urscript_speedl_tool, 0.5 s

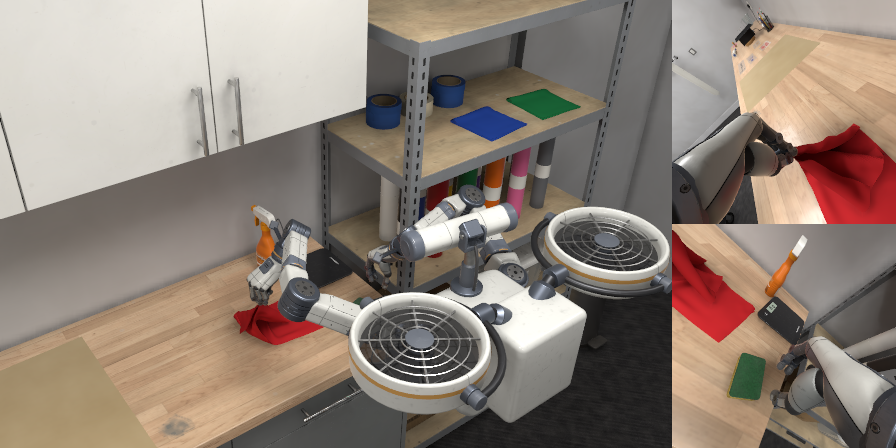R 120 1285 1650, 1 100 0, -62 0 79, 32, tips 15 24 125, 23 70 126, 6 70 125, -10 40 66, -22 39 60. L -202 1267 1540, 1 100 0, 86 -1 50, 0, tips 16 -44 124, 27 -49 125, 6 -44 122, -10 -43 56, -22 -42 51. Camera 2326, 0 55 83, 100 0 0

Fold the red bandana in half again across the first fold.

speedl(in_tool([0.152, 0.075, 0.052, 0.00, 0.00, 0.04]), a=5) # right
rq_move(171) # right
set_thumb([0.000, 0.000, 0.000]) # right
set_index([0.000, 0.000, 0.000]) # right
set_middle([0.000, 0.000, 0.000]) # right
set_ring([0.000, 0.000, 0.000]) # right
set_little([0.000, 0.000, 0.000]) # right
speedl(in_tool([-0.009, -0.072, -0.034, 0.00, 0.00, 0.00]), a=5) # left
rq_move(255) # left
set_thumb([0.000, 0.000, 0.000]) # left
set_index([0.000, 0.000, 0.000]) # left
set_middle([0.000, 0.000, 0.000]) # left
set_ring([0.000, 0.000, 0.000]) # left
set_little([0.000, 0.000, 0.000]) # left
